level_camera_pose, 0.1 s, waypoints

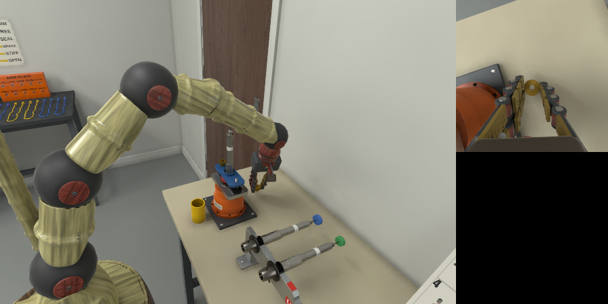R 125 622 804, -8 94 33, 98 3 17, 26. Camera 1506, 1 51 86, 100 -2 0
R531656451492594533598503517026

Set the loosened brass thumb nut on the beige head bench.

R532662452495594534599502511016
